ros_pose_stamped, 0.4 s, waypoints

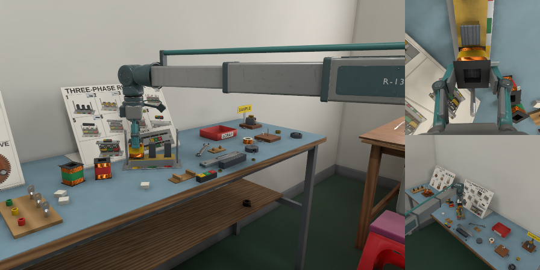R 924 257 88, 0 -1 -100, -82 57 0, 49. Base. Camera 43 772 384, 70 -66 -26, -68 -73 1
pose: {position: {x: 0.9244, y: 0.2574, z: 0.0876}, orientation: {x: 0.465, y: -0.885, z: 0.002, w: 0.003}}
gripper: {position: 0.0494}
base: {forward: 0.0000, left: 0.0000, turn_left: 0.000}

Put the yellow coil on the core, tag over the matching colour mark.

pose: {position: {x: 0.9248, y: 0.2577, z: 0.0815}, orientation: {x: 0.465, y: -0.885, z: 0.002, w: 0.003}}
gripper: {position: 0.0368}
base: {forward: -0.0002, left: 0.0000, turn_left: 0.000}
